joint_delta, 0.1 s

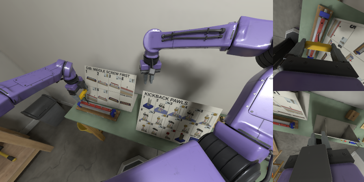R joints 156 38 34 108 -20 -89 78, 461 -220 325, 0 0 -100, -22 -98 0, 22. L joints 109 26 61 69 86 93 69, 614 179 196, 0 1 -100, 87 -49 0, 83. Torso joints 837. Base. Camera 123 -27 690, 61 -22 -76, -35 -94 0

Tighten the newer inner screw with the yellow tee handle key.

L496501500502499495505490 B500500500
